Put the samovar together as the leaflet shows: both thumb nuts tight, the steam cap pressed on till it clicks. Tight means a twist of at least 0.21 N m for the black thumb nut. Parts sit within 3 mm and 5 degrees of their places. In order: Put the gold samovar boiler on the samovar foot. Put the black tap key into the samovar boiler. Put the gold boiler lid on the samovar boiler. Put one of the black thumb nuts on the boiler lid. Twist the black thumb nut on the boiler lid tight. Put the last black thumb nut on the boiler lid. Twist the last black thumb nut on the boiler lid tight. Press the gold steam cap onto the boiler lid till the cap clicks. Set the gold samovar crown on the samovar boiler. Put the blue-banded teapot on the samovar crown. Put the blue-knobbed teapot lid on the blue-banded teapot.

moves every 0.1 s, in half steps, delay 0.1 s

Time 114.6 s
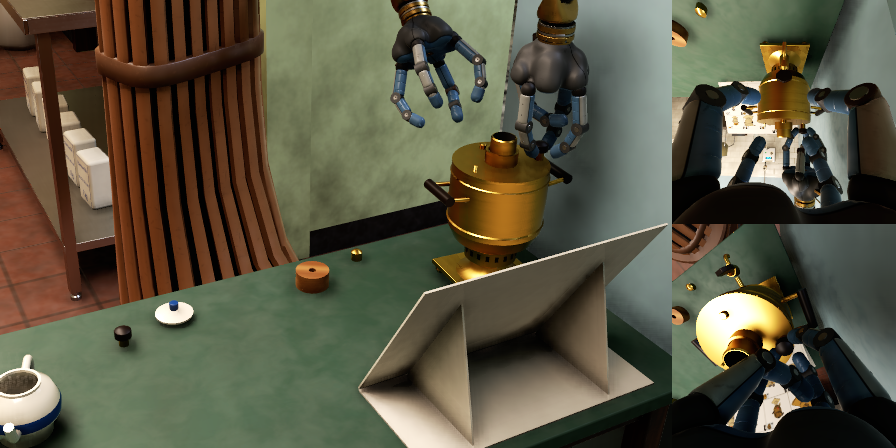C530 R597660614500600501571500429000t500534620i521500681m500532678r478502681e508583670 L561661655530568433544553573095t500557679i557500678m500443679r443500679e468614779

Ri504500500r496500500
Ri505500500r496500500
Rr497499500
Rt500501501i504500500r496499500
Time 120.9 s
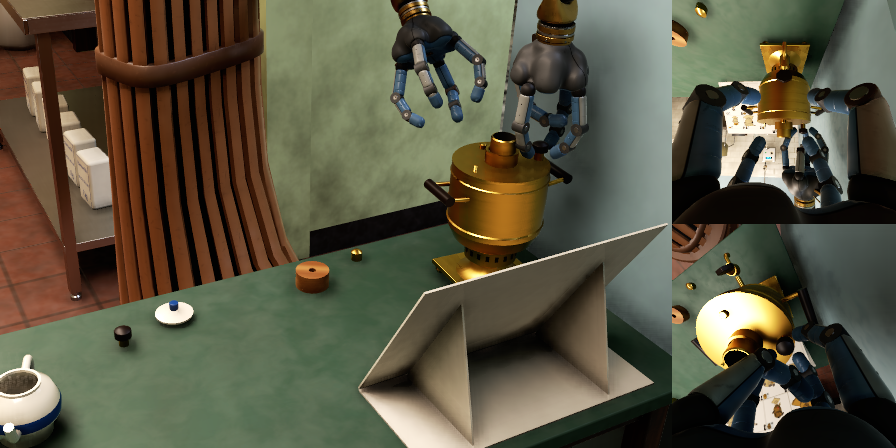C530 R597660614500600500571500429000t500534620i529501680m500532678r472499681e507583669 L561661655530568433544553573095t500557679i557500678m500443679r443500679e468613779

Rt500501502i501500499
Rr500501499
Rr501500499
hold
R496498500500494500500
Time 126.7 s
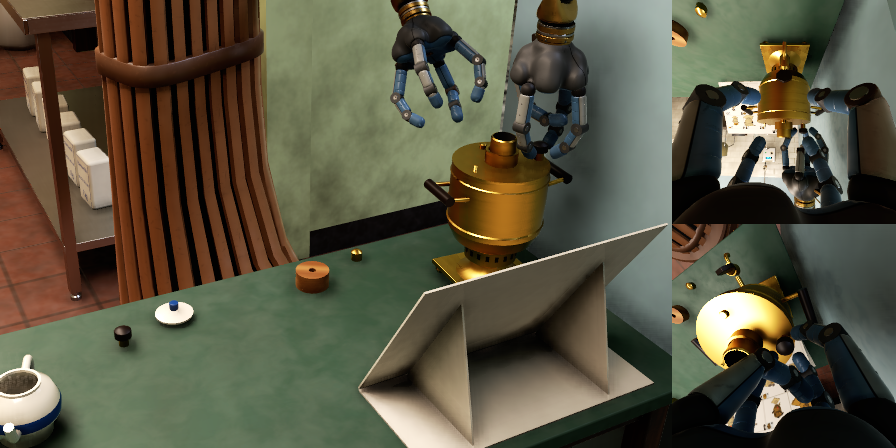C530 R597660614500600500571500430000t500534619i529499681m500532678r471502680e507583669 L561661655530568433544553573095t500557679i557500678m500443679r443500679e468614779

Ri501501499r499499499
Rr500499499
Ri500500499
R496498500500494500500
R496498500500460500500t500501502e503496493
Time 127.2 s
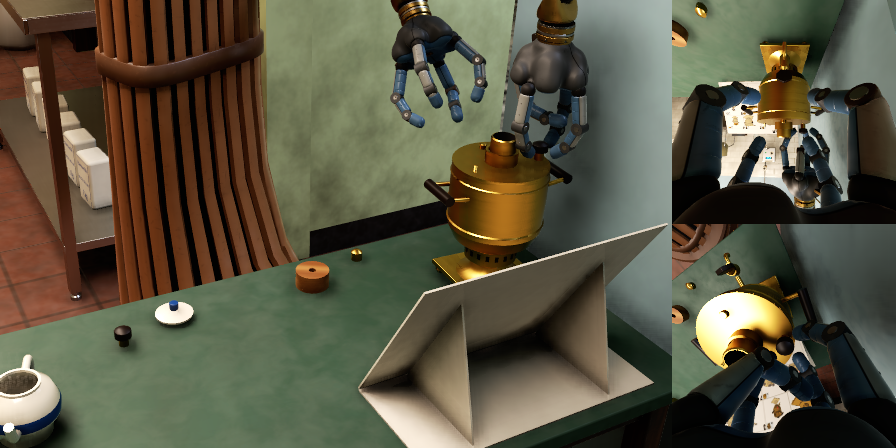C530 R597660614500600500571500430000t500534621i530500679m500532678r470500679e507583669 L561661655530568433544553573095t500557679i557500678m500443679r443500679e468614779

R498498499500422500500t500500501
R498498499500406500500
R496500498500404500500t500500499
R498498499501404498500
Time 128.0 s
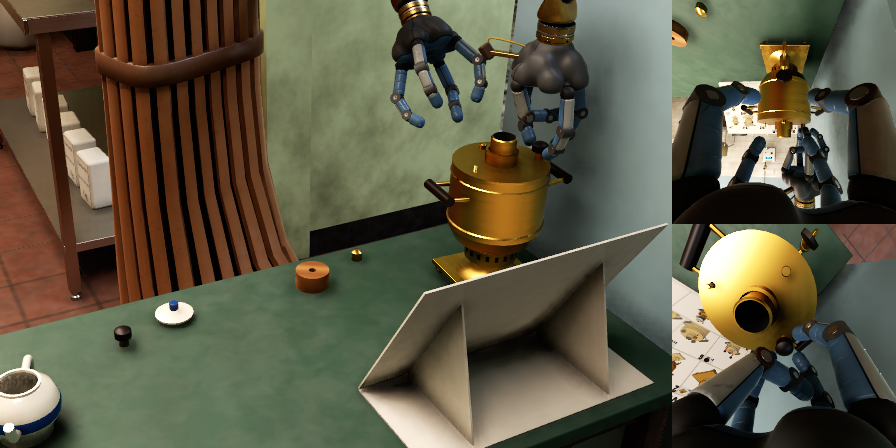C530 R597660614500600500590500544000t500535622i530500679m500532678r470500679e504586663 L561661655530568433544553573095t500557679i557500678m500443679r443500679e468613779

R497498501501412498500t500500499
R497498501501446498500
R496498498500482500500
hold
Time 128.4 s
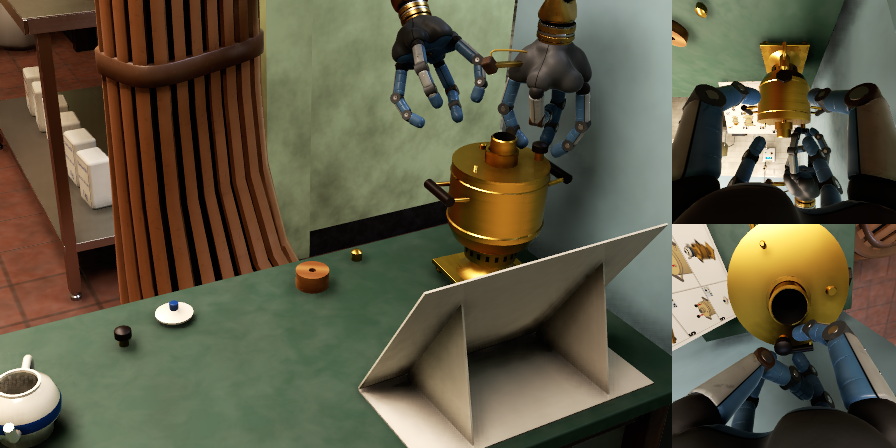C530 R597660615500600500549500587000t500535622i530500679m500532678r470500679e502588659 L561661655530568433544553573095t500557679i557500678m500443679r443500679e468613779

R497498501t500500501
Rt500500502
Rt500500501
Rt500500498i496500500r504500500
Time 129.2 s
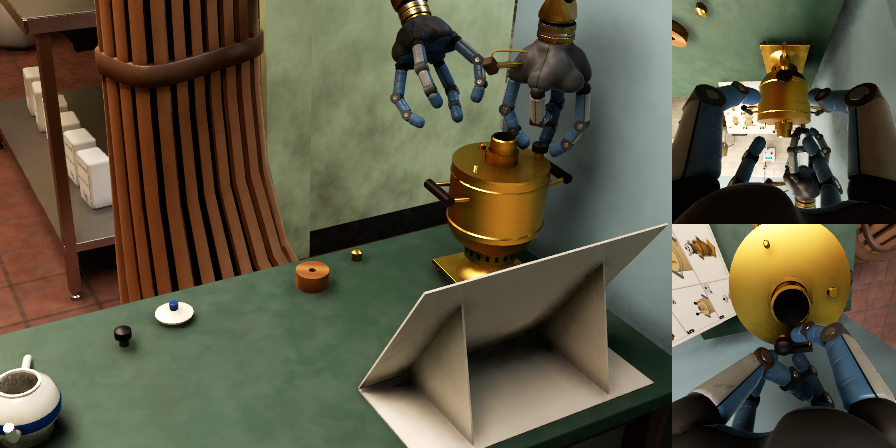C530 R597660615500600500548500587000t500535622i527500679m500532678r474500679e502588659 L561661655530568433544553573095t500557679i557500678m500443679r443500679e468613779

Rt500499500i496500500r504500500
Rt500500499i496500500r504500500
Rt500500498i496500500
Ri496500500r504501500
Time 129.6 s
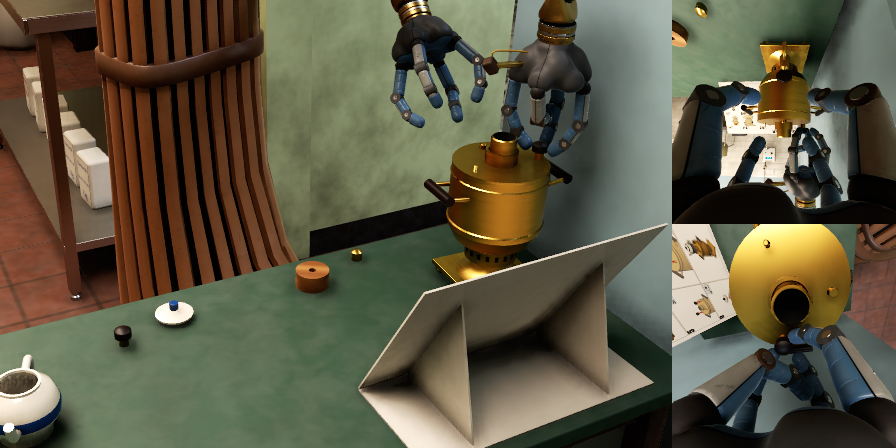C530 R597660615500600500549500587000t500534622i522500679m500532678r477500680e502588659 L561661655530568433544553573095t500557679i557500678m500443679r443500679e468613779

Ri496500500
Rt500500501i496500500r505501499
Ri496500499r507501497
Ri494500498r509501496
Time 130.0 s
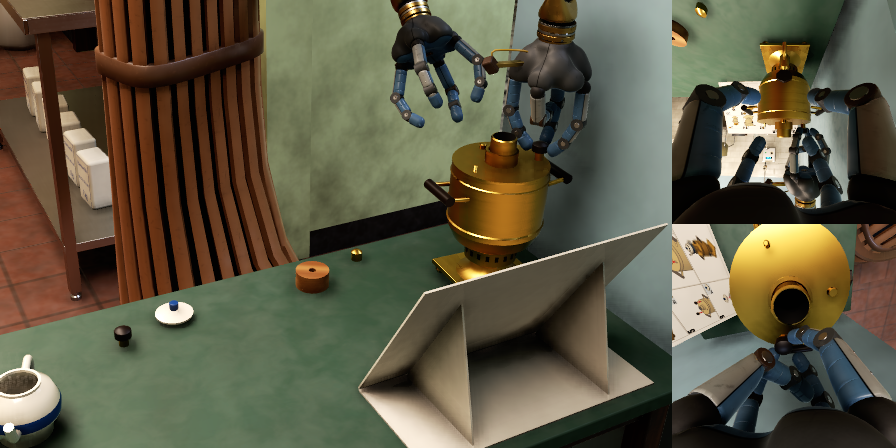C530 R597660615500600500549500587000t500534621i521500681m500532678r477500681e502588659 L561661655530568433544553573095t500557679i557500678m500443679r443500679e468613779

R496502500500518500500i492500497
R496500500500550500500t500499498i491500496r509501496e508494511
R496500500500574500500
R497500501500580500500
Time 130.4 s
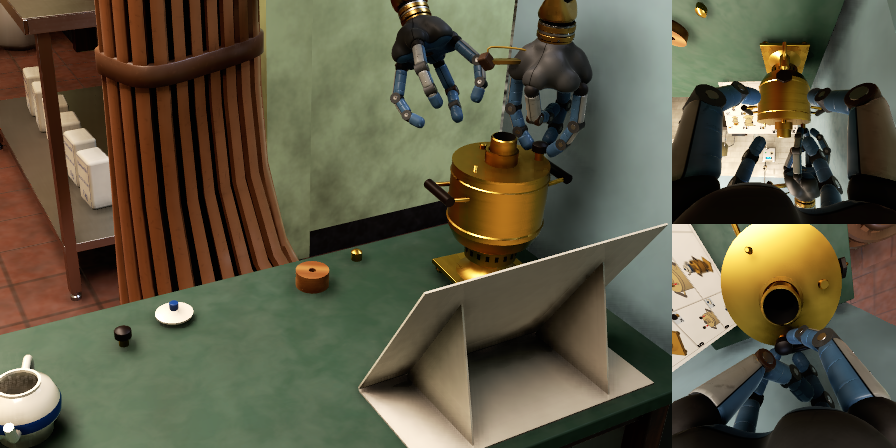C530 R597660615500600500569500573000t500534620i520499680m500532678r478503681e503588660 L561661655530568433544553573095t500557679i557500678m500443679r443500679e468613779

R497500501500580500500
R496500500500580500500
R496500498500562500500e512488512
R496500498500530500500
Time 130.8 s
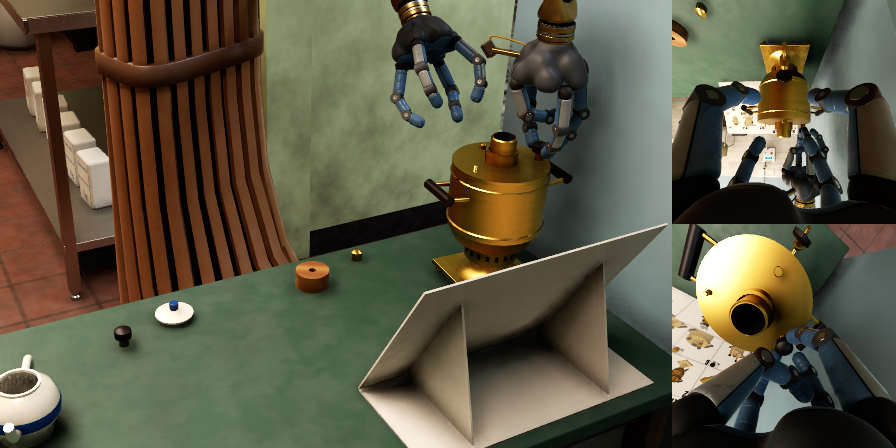C530 R597660614500600500598500521000t500533619i520499680m500532678r478504681e504586663 L561661655530568433544553573095t500557679i557500678m500443679r443500679e468614779

Rt500501502
hold
Rt500500499
R496500498500518500500
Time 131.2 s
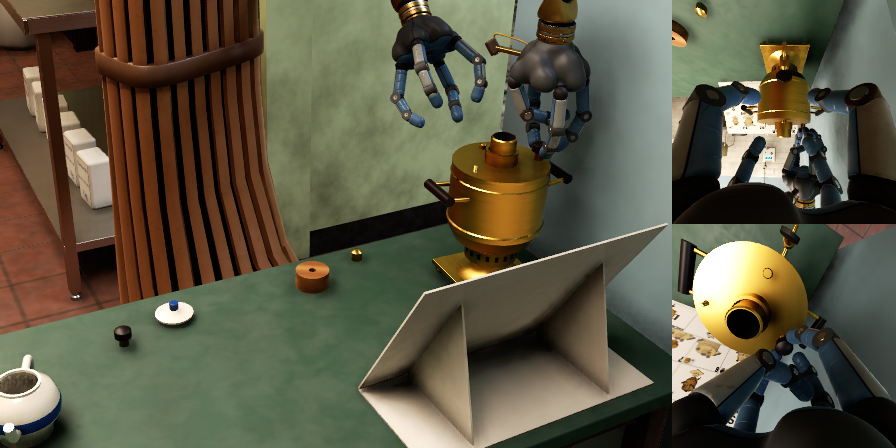C530 R597660614500600500599500514000t500534621i520498680m500532678r478504681e505586665 L561661655530568433544553573095t500557679i557500678m500443679r443500679e468614779

R496500498500550500500
R496500500500572500500
R496500500500578500500
R496500498500580500500
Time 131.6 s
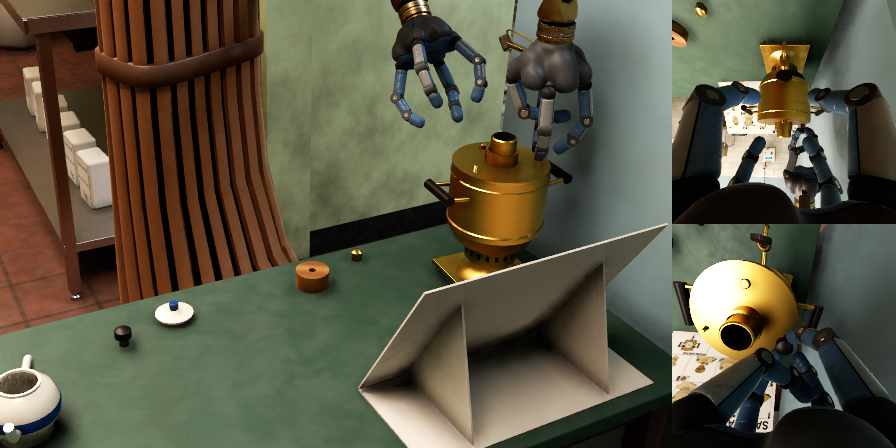C530 R597660614500600501596500473000t500534619i520499680m500532678r478504681e506585666 L561661655530568433544553573095t500557679i557500678m500443679r443500679e468614779

R496498498500580500500
R496498498500562500500e513484511
R496498498500530500500
hold
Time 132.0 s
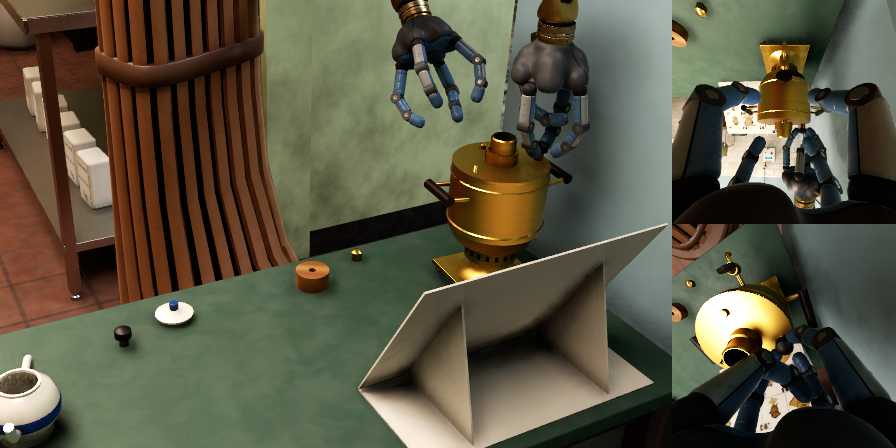C530 R597660614500600501571500430000t500534619i521498681m500532678r479504681e508583669 L561661655530568433544553573095t500557679i557500678m500443679r443500679e468614779

hold
Ri504500500r496500500
hold
Rt500500501i504500500r496500500
R497498501t500500502i504500500r495500501
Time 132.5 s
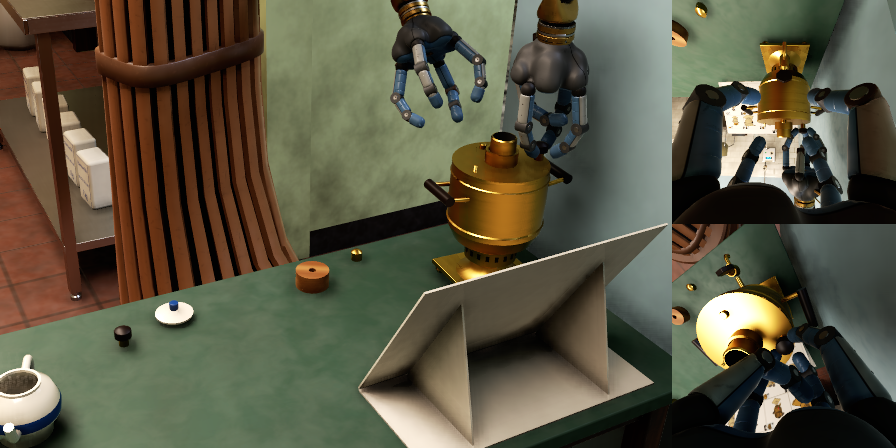C530 R597660614500600501571500429000t500534619i523498681m500532678r477504680e508582669 L561661655530568433544553573095t500557679i557500678m500443679r443500679e468614779

Rt500501502r498500500
Ri503501499r498498499
Ri503501500r497497500
Ri503501499r496497499
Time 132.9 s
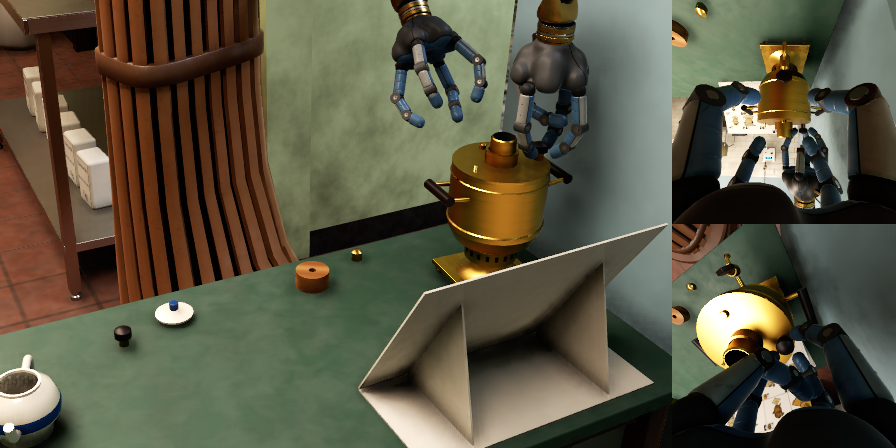C530 R597660614500600501571500429000t500535621i527498680m500532678r473503680e508582669 L561661655530568433544553573095t500557679i557500678m500443679r443500679e468614779

Rt500499498
Rt500499499i501501499r499499499
Rt500499498
Rt500500499
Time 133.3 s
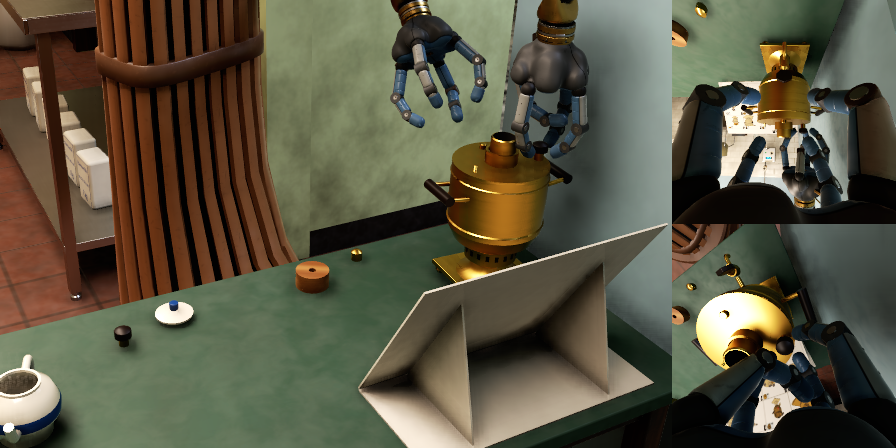C530 R597660614500600501571500429000t500534620i530500679m500532678r470500679e508582669 L561661655530568433544553573095t500557679i557500678m500443679r443500679e468614779

R496498500500494500500t500500501
R496498498498458499500
R496500498498422499500t500500502
R496500498500408500500
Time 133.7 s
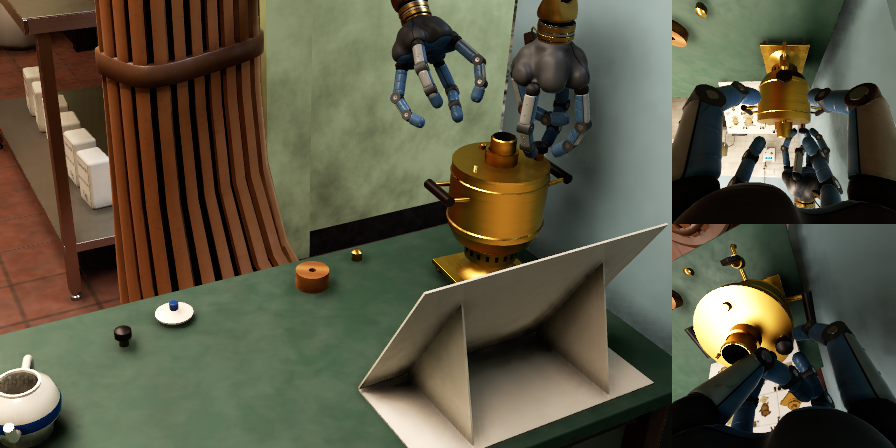C530 R597660614500600500585500447000t500534620i530500679m500532678r470500679e507583669 L561661655530568433544553573095t500557679i557500678m500443679r443500679e468614779

R496498498500404500500
R498498499500404500500
R496500500500404500500e497504483
R497498501501404498500t500501502
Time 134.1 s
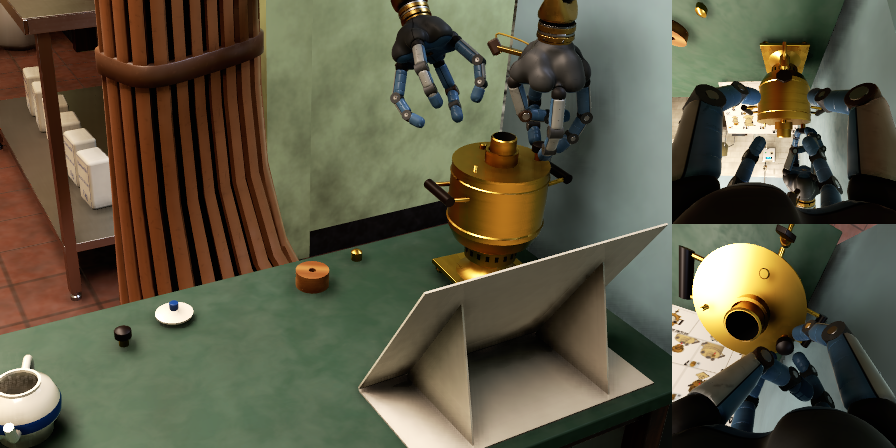C530 R597660614500600500599500517000t500534621i530500679m500532678r470500679e505586664 L561661655530568433544553573095t500557679i557500678m500443679r443500679e468614779

R497498501501404498500t500500501
R497498501500404500500
R496498498500410500500t500500499
R498498499500446500500
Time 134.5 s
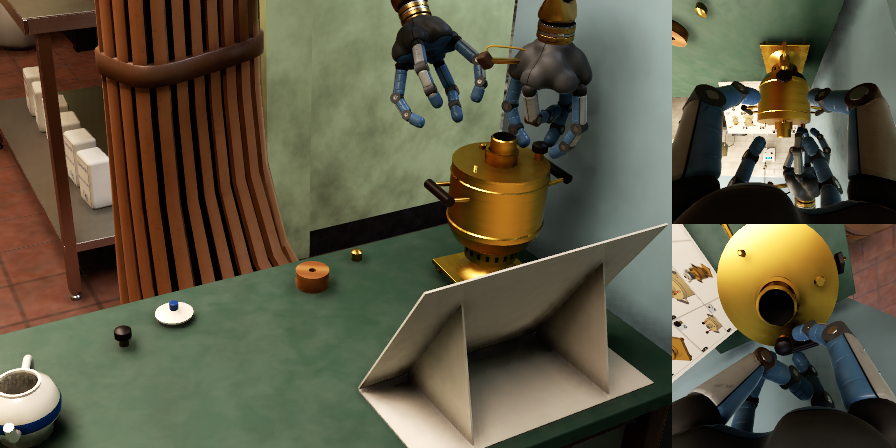C530 R597660615500600500562500579000t500534622i530500679m500532678r470500679e503588661 L561661655530568433544553573095t500557679i557500678m500443679r443500679e468613779

R496498500500482500500
Rt500500501
R497498501t500500503
Rt500500501i496500500r504500500
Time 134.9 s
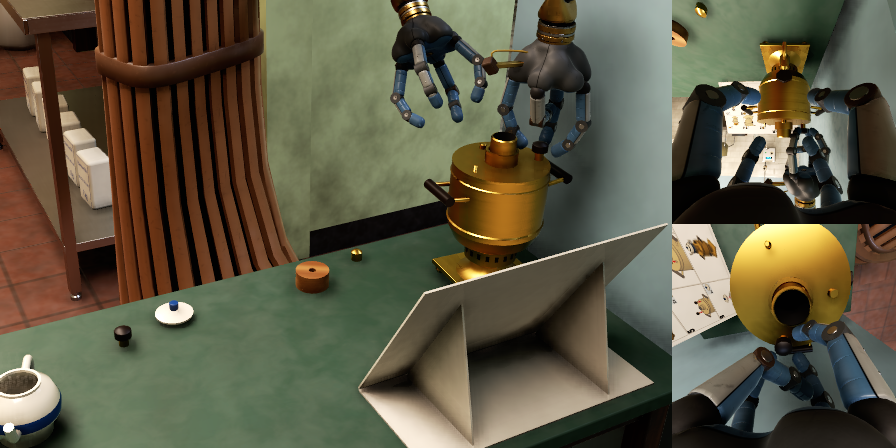C530 R597660615500600500548500588000t500534623i530500679m500532678r470500679e502588659 L561661655530568433544553573095t500557679i557500678m500443679r443500679e468613779

Rt500500498
Rt500500498i496500500r504500500
Ri496500500r504500500
Ri496500500r504500500
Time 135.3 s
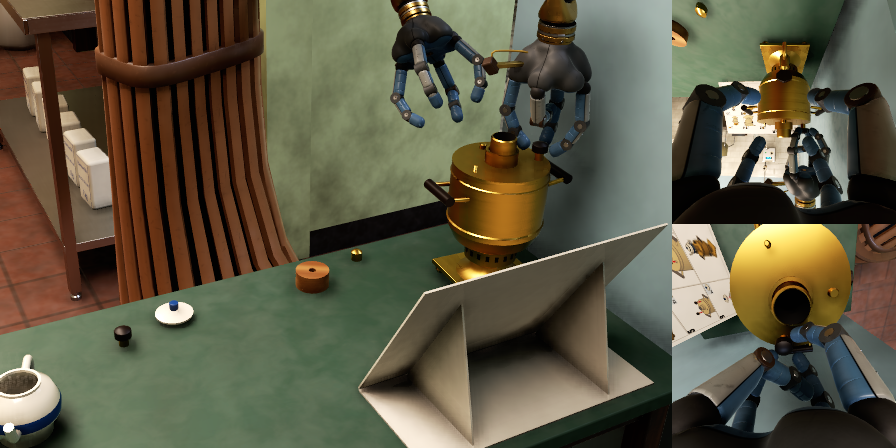C530 R597660614500600500548500588000t500535622i526500679m500532678r474500679e502588659 L561661655530568433544553573095t500557679i557500678m500443679r443500679e468613779

Ri496500500r504500500
Rt500500499i496500500r504500500
Ri496500500r504500500
Ri496500500r504500500
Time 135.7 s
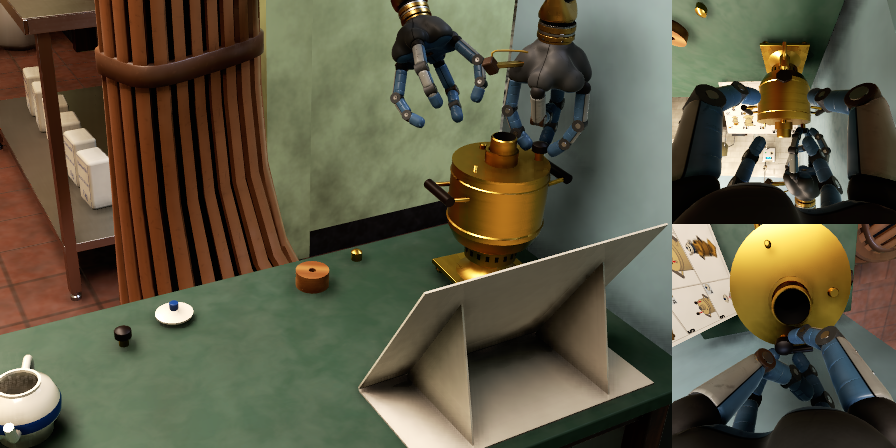C530 R597660614500600500548500588000t500535621i522500680m500532678r477500680e502588659 L561661655530568433544553573095t500557679i557500678m500443679r443500679e468613779

Rt500500501i496500500r504500500
Ri495500499r505500499
Ri494500498r508500497
Ri492500496r509500496
R496502500500506500500t500499499i491500496
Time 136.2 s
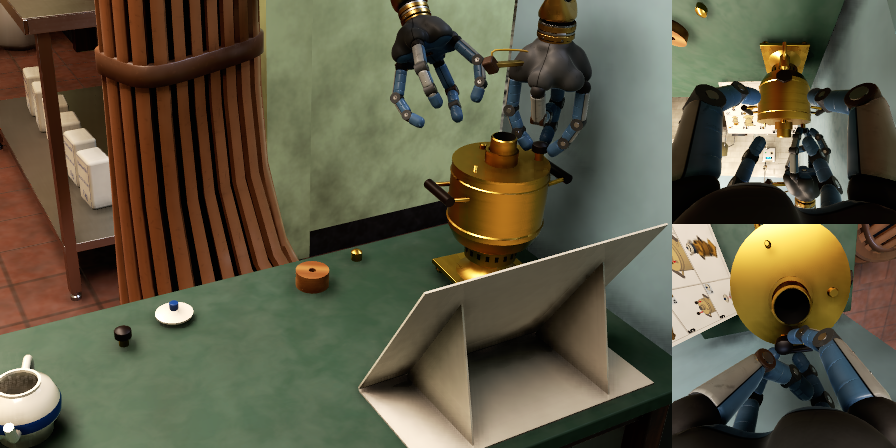C530 R597660614500600500548500588000t500534622i521500681m500532678r478500682e502588659 L561661655530568433544553573095t500557679i557500678m500443679r443500679e468613779

R496500500500534500500e509492509
R497500501501564498500
R497500501500578500500
R497500501500582500500
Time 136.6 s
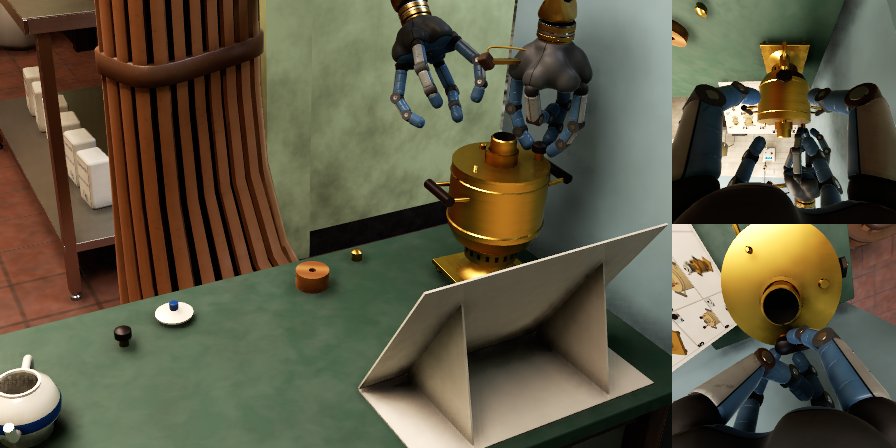C530 R597660614500600500569500573000t500534621i520498681m500532678r478502681e503587661 L561661655530568433544553573095t500557679i557500678m500443679r443500679e468613779

R498502499500582500500
R496500498500574500500
R496500500500546500500
hold
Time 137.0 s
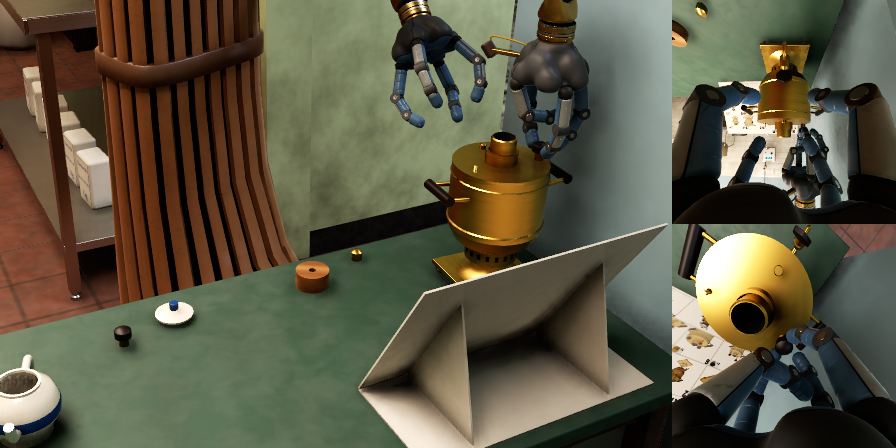C530 R597660614500600500598500521000t500533621i520498681m500532678r478502681e504586664 L561661655530568433544553573095t500557679i557500678m500443679r443500679e468613779

hold
R496500498
R496500498500504500500
R496500498500534500500e510490507
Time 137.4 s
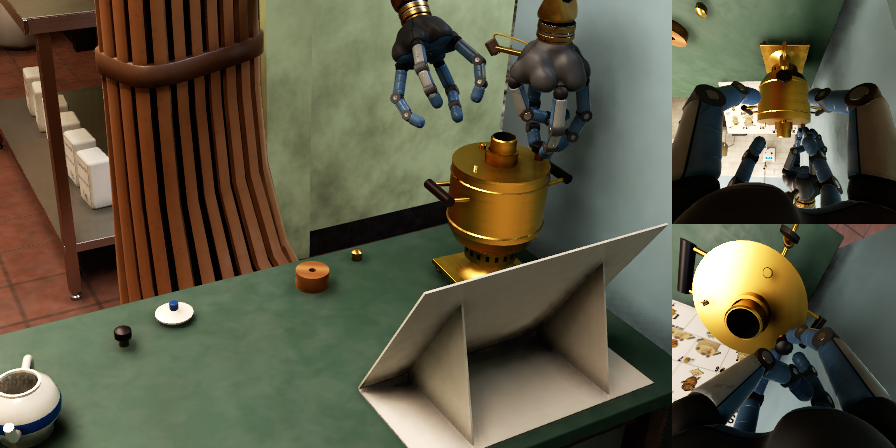C530 R597660614500600500599500514000t500534621i520498681m500532678r478502681e504586664 L561661655530568433544553573095t500557679i557500678m500443679r443500679e468613779

R496500498500564500500
R498500499500578500500
R496500498500580500500
R496500498500580500500
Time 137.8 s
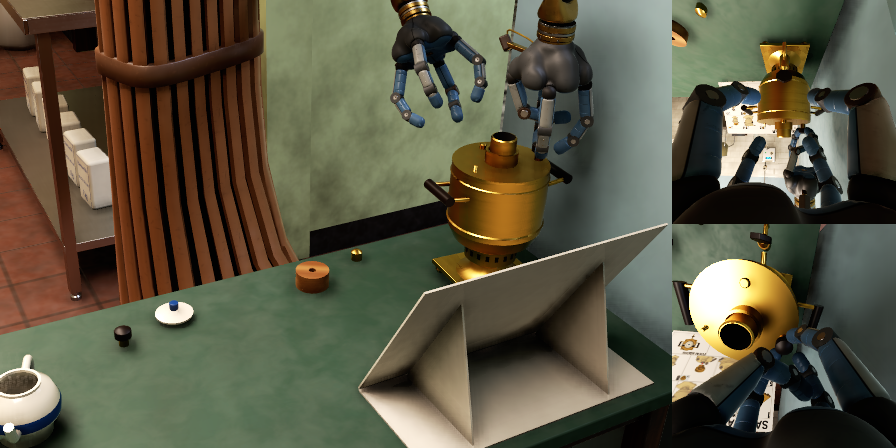C530 R597660614500600500596500473000t500534621i520498681m500532678r478503681e506584666 L561661655530568433544553573095t500557679i557500678m500443679r443500679e468614779

R496500500500574500500
R496500500500546500500e509488509
hold
hold
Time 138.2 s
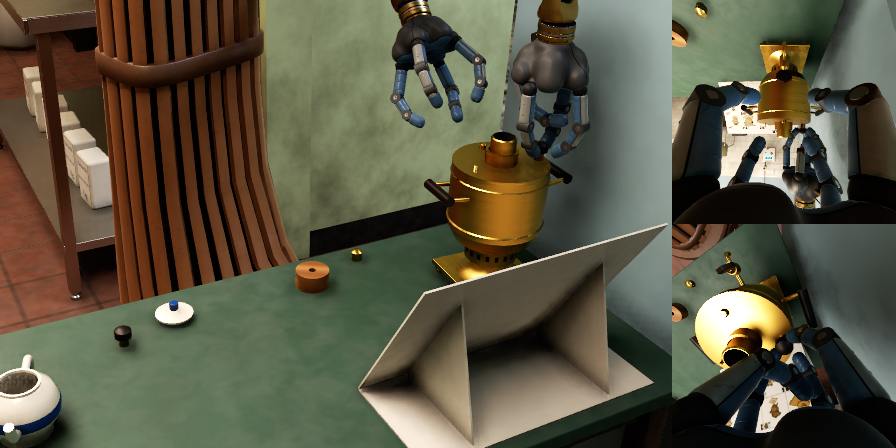C530 R597660614500600501571500430000t500533621i521498681m500532678r479503681e508582669 L561661655530568433544553573095t500557679i557500678m500443679r443500679e468613779

hold
Rt500500499i504500500r496500500
Rt500501500
Rt500501501i504500500r496500500
R496498498500500500500i504500500r496500501
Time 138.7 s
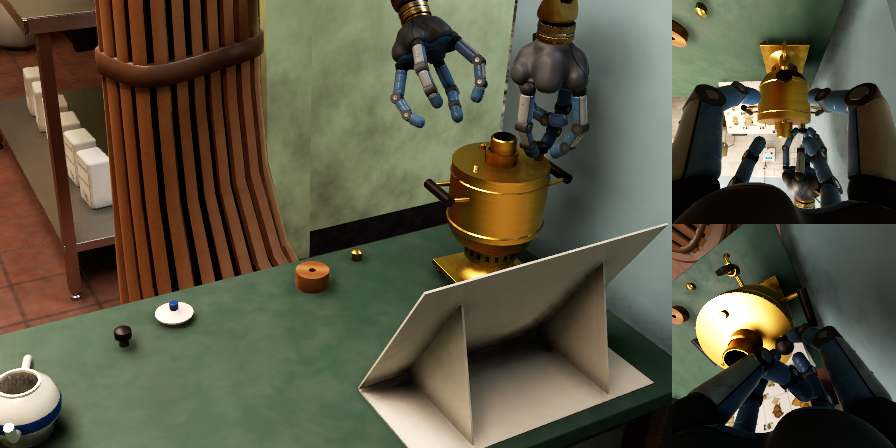C530 R597660614500600501571500429000t500534621i523498681m500532678r477503681e508582669 L561661655530568433544553573095t500557679i557500678m500443679r443500679e468613779

Rr497499500
Rt500499499i504501500r496498500
Ri504502500r496498500
Rt500499498
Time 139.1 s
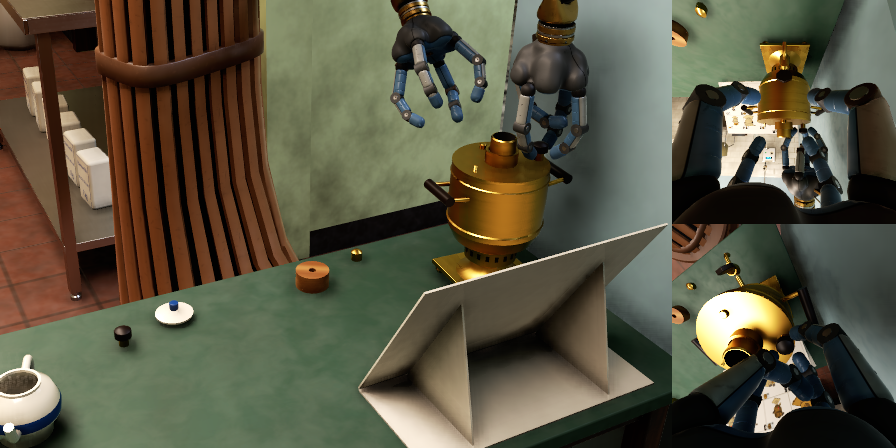C530 R597660614500600501571500429000t500534621i527498681m500532678r472502681e508582669 L561661655530568433544553573095t500557679i557500678m500443679r443500679e468613779

Rt500500499i502501499r498499499
hold
Rt500501501i500500499
Rt500501502r501500499
R497498501500494500500r501500499
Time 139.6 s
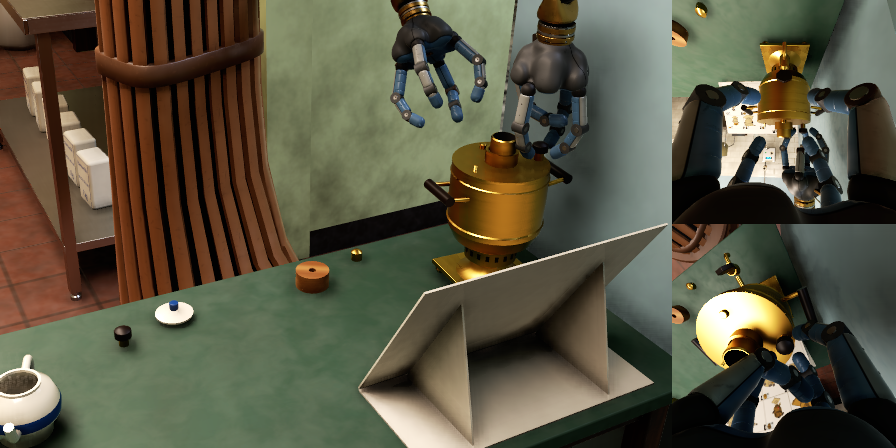C530 R597660614500600501571500429000t500534620i530500680m500532678r469500680e508582669 L561661655530568433544553573095t500557679i557500678m500443679r443500679e468613779

R497498501500460500500t500500501
R496498500500422500500
R494500499500406500500
R496500500501404498500t500500501
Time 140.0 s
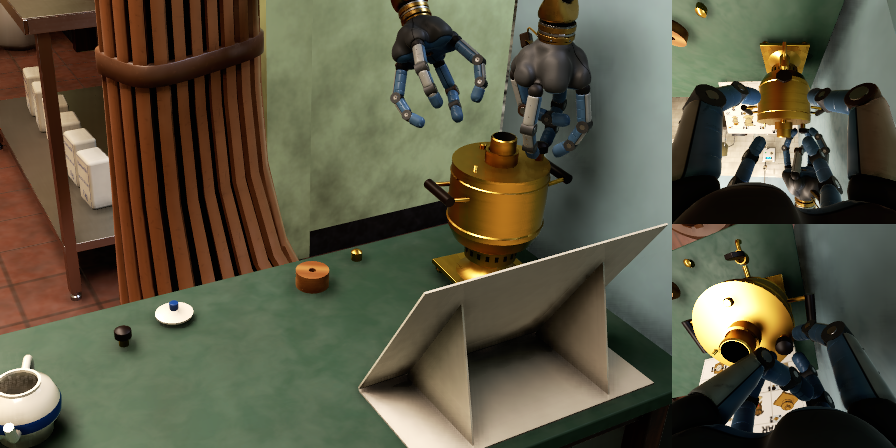C530 R597660614500600500589500454000t500535622i530500679m500532678r471500679e507583667 L561661655530568433544553573095t500557679i557500678m500443679r443500679e468613779

R497498501501404498500e494506484
R497498501500404500500t500500499
R499496502500404500500t500500499
R496498498500404500500
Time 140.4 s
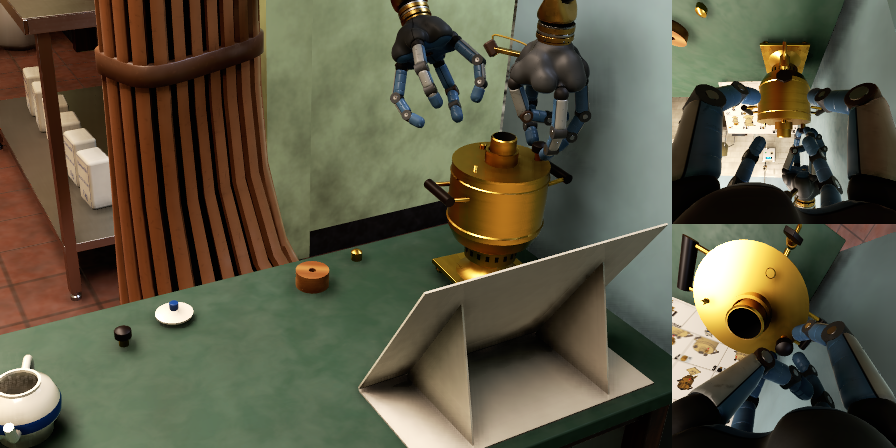C530 R597660615500600500597500526000t500535622i530500679m500532678r470500679e504586664 L561661655530568433544553573095t500557679i557500678m500443679r443500679e468613779

R498498499501404498500
R496498498501412498500t500500501e496504485
R496498498501446498500t500500503
R497498501500482500500t500500501
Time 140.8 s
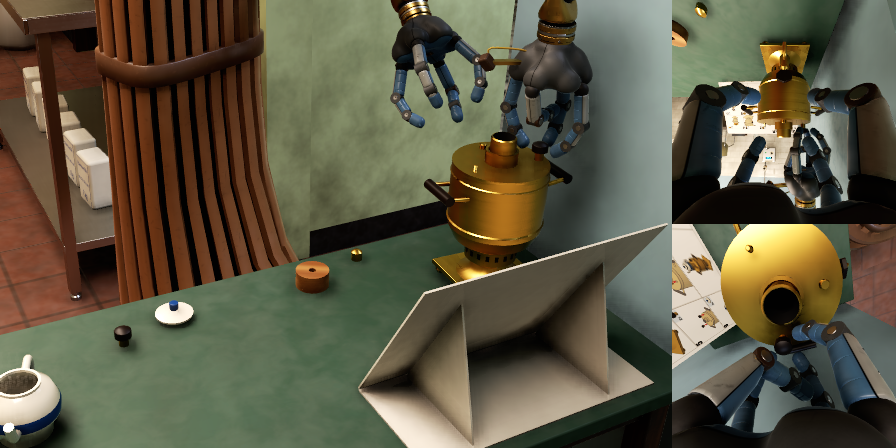C530 R597660615500600500555500583000t500535622i530500679m500532678r470500679e502588660 L561661655530568433544553573095t500557679i557500678m500443679r443500679e468613779

R497498501t500500499
R497498501500500500500t500500498
hold
Ri496500500r504500500
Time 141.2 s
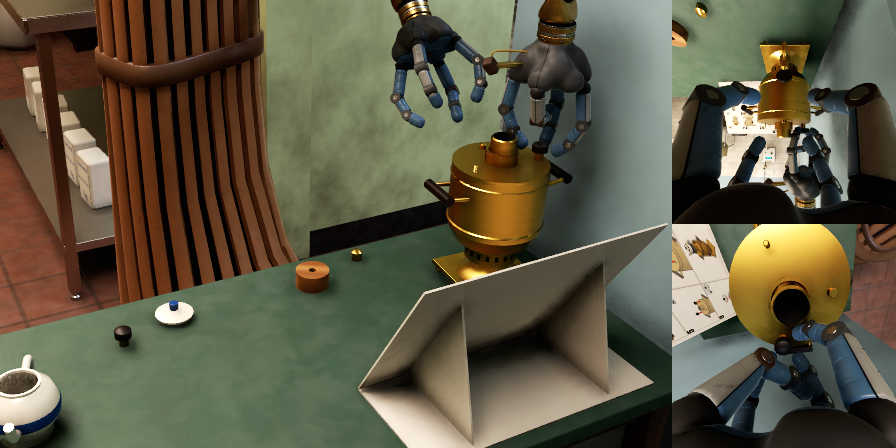C530 R597660615500600500548500588000t500535622i530500679m500532678r470500679e502588660 L561661655530568433544553573095t500557679i557500678m500443679r443500679e468613779

Rt500500501
Rt500500502i496500500r504500500
Rt500500501i496500500r504500500
Rt500500499i496500500r504500500
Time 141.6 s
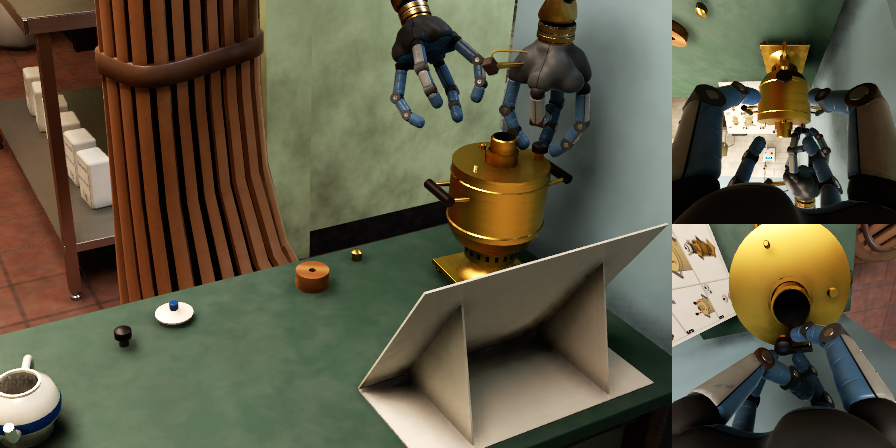C530 R597660615500600500548500588000t500535623i526500679m500532678r474500679e502588660 L561661655530568433544553573095t500557679i557500678m500443679r443500679e468613779

Ri496500500r504500500
Ri496500500r504500500
Rt500499499i496500500r504500500
Rt500499499i495500499
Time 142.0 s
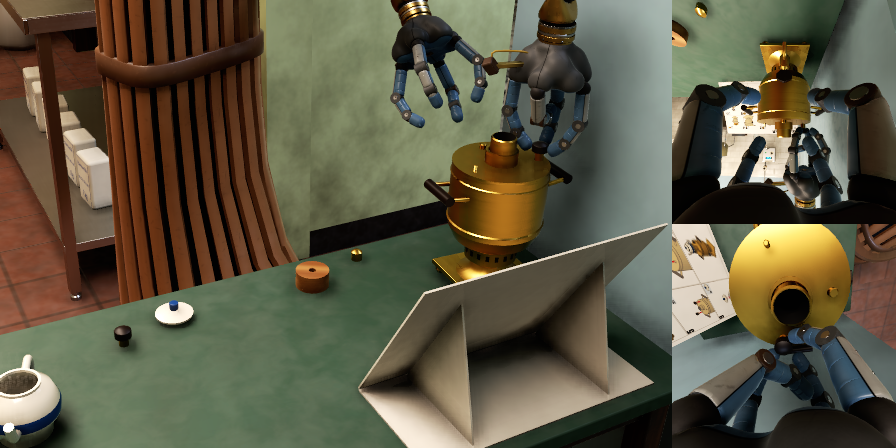C530 R597660615500600500548500588000t500535622i522500680m500532678r477500680e502588660 L561661655530568433544553573095t500557679i557500678m500443679r443500679e468613779

Rt500499498i494501499r504499500
Ri494501498r505499499
Ri492501497r506499498
Rt500501501i491501496r509499496
R498500499500506500500t500501502
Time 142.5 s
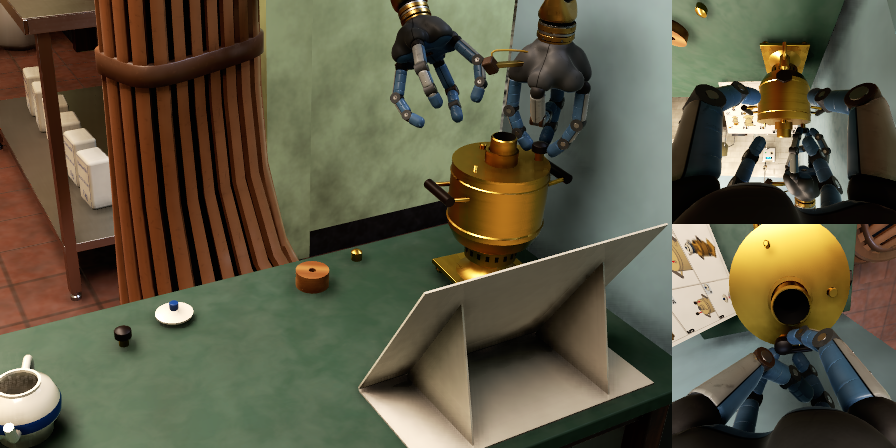C530 R597660615500600500548500588000t500534620i520500681m500532678r477500682e502588660 L561661655530568433544553573095t500557679i557500678m500443679r443500679e468613779

R498500499500534500500
R497500501500564500500
R496500500500578500500
R496500498500574500500
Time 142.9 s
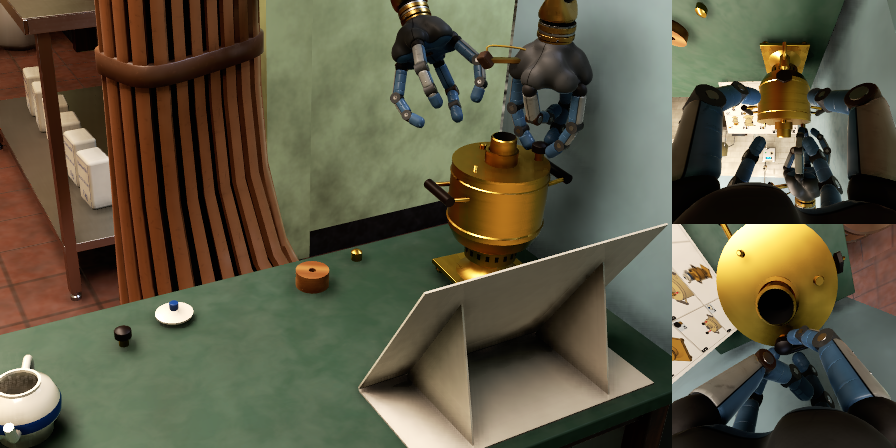C530 R597660615500600500574500567000t500534622i520500681m500532678r478500681e503587661 L561661655530568433544553573095t500557679i557500678m500443679r443500679e468613779

R498500499500546500500
hold
hold
hold
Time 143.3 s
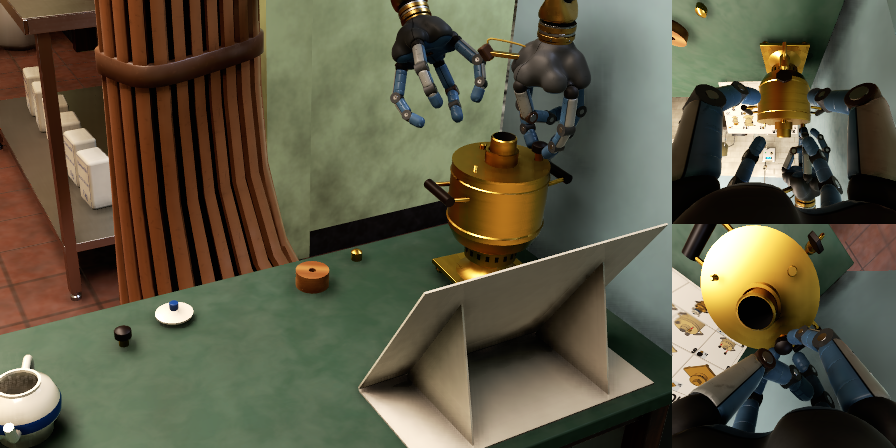C530 R597660615500600500590500544000t500535622i520500681m500532678r478500681e504586662 L561661655530568433544553573095t500557679i557500678m500443679r443500679e468613779

R496500498500534500500
R496500498500568500500e511490514
R496500500500580500500
R496500500500576500500
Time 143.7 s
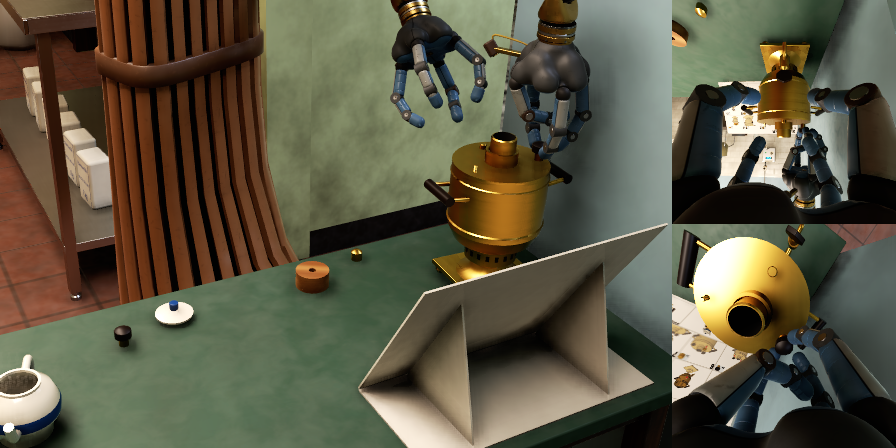C530 R597660614500600501599500512000t500534622i520500681m500532678r478500681e505586664 L561661655530568433544553573095t500557679i557500678m500443679r443500679e468614779

R496500500500546500500
hold
R496500498500502500500
hold
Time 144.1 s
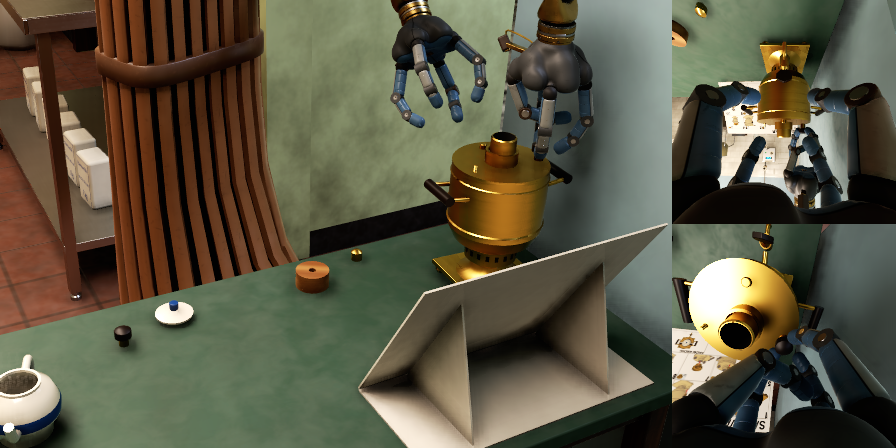C530 R597660614500600501599500483000t500535622i520501681m500532678r478501681e506585666 L561661655530568433544553573095t500557679i557500678m500443679r443500679e468614779

hold
R496500500500532500500
R496498500500568500500
R496498498500580500500
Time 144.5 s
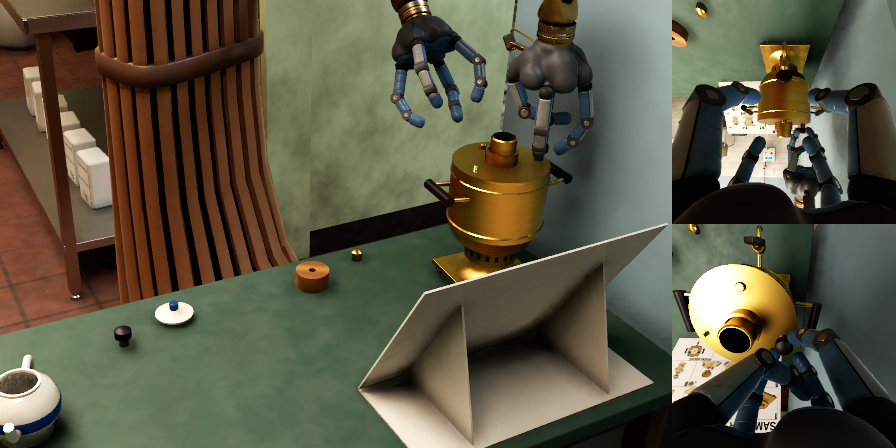C530 R597660614500600501594500466000t500534622i520501681m500532678r478501681e506584666 L561661655530568433544553573095t500557679i557500678m500443679r443500679e468614779

R496500498500574500500e514484513
R496500500499546502500
R494498499499516502500
hold
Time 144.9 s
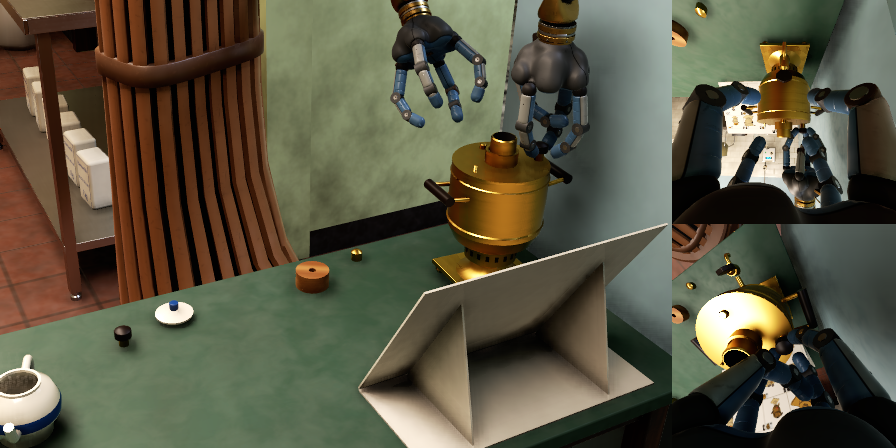C530 R597660614500600501571501429000t500535622i520501681m500532678r478501681e508582669 L561661655530568433544553573095t500557679i557500678m500443679r443500679e468614779

hold
Ri504500500r496500500
hold
Ri504500500r496500500
Ri504500500r496500501
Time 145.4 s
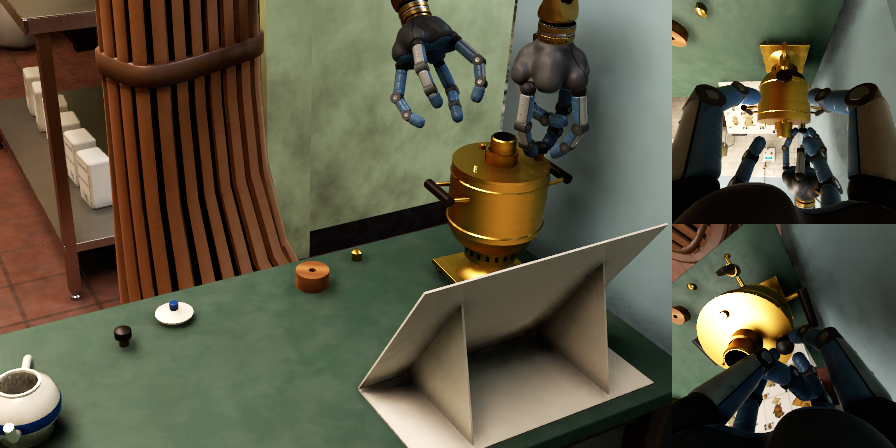C530 R597660614500600501571501429000t500534622i524501681m500532678r476501681e508582669 L561661655530568433544553573095t500557679i557500678m500443679r443500679e468614779

Rt500499498
Rt500499499r498500500
Rt500500498i502499499r497500499
Rt500500499i503499500r496499500
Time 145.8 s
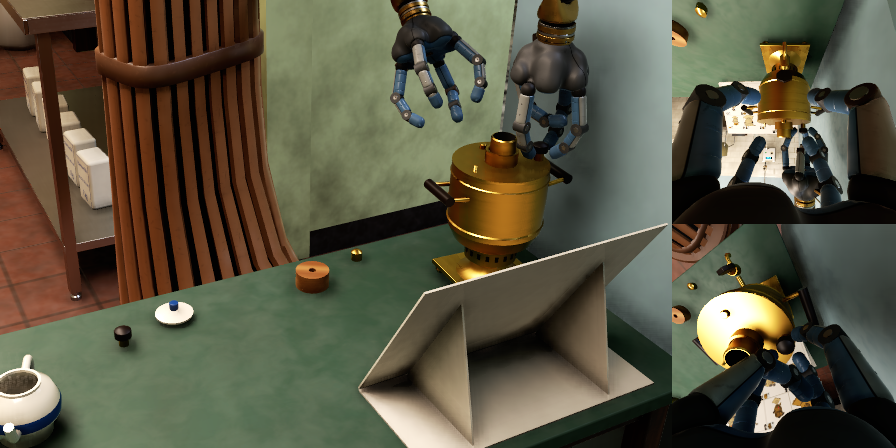C530 R597660614500600500571501429000t500534620i527501681m500532678r473501681e508582669 L561661655530568433544553573095t500557679i557500678m500443679r443500679e468614779

Rt500501500i503499500r497499500
Rt500500501i502500499r499499499
Rt500500502r499500499
Ri500500499r500500499
R497498501500494500500r500500499
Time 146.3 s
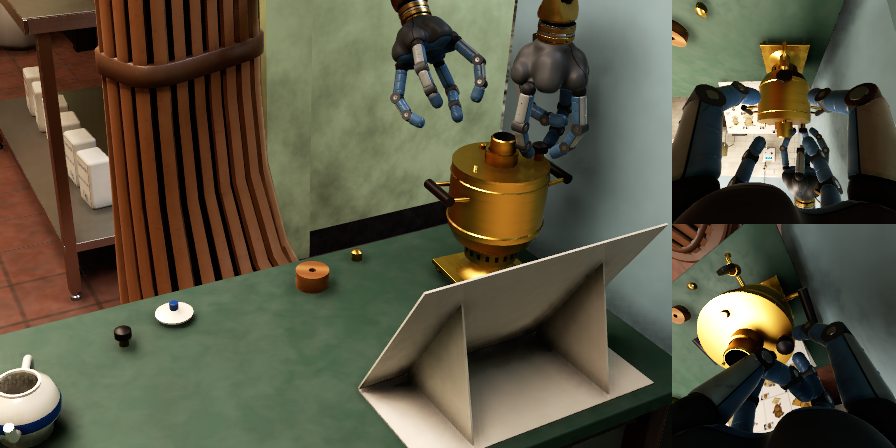C530 R597660614500600500571501429000t500534621i530500680m500532678r470500680e508582669 L561661655530568433544553573095t500557679i557500678m500443679r443500679e468614779

R498498499501460498500
R496498498501422498500
R496500498498406499500t500500501
R496500500498404499500
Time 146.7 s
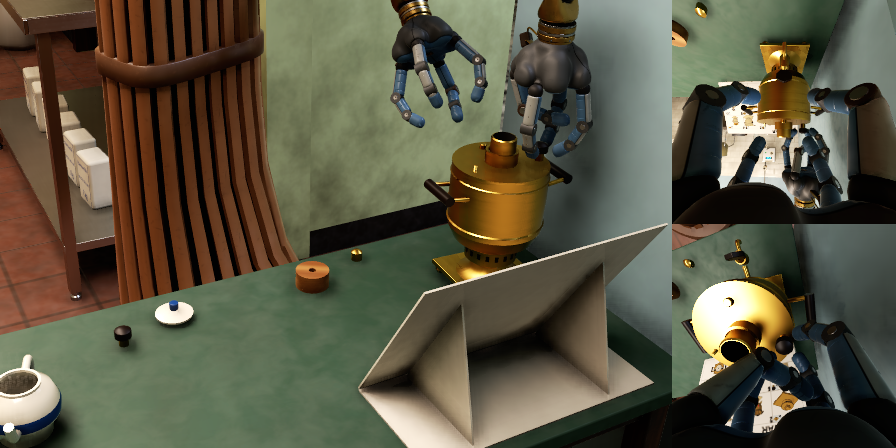C530 R597660614500600501589500454000t500534622i530500679m500532678r470500679e507584668 L561661655530568433544553573095t500557679i557500678m500443679r443500679e468614779

R497498501500404500500t500500499
R496498500502404501500t500500499e496502480
R497498501503404499500
R498498499501404498500
